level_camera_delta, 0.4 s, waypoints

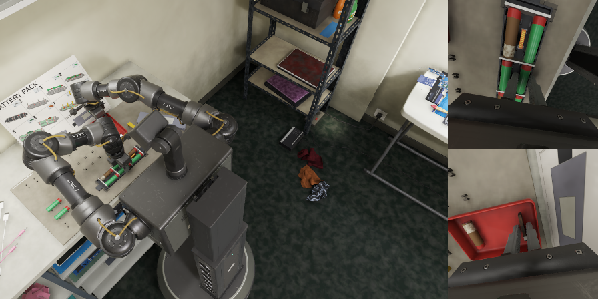R -596 1277 985, 0 100 -1, -73 0 69, 14. L -446 1282 739, -1 100 -1, 78 0 -63, 22. Base. Camera 2172, 0 84 54, 100 0 0

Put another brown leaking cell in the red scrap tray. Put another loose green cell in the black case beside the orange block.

R503472497498501501510 L498471498500500500500 B500500500
